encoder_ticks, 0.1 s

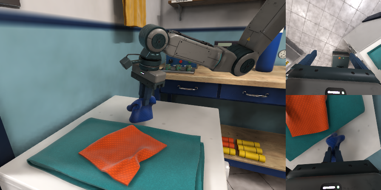R joints 19 19 88 7 -102 -23, 583 -422 957, 7 -19 -98, 32 -92 21, 11. L joints 48 0 68 0 -116 0, 726 240 1109, 0 0 -100, 0 -100 0, 110. Torso joints 940. Camera 787 48 1167, -37 -86 -34, -92 40 -2
2262,2259,3048,2127,887,1788,11,2594,2048,2822,2047,731,2048,110,940

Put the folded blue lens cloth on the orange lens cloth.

2331,2186,2966,2032,920,1748,6,2594,2048,2821,2048,731,2048,110,940
